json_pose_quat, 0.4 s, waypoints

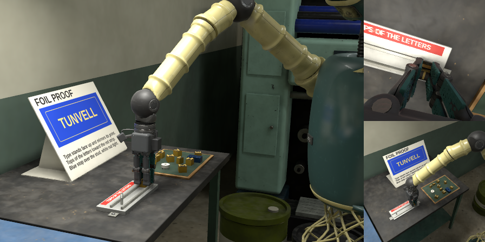R 744 167 44, 1 1 -100, -33 -94 -1, 18. Base. Camera 633 1560 536, 0 -98 -22, -100 -1 2
{"arm": {"position": [0.744, 0.167, 0.044], "rotation": [0.005, -0.986, 0.169, -0.002], "gripper": 0.018}, "base": [0.000, 0.000, 0.000]}

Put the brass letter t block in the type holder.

{"arm": {"position": [0.742, 0.165, 0.042], "gripper": 0.009}, "base": [0.000, 0.000, -0.001]}
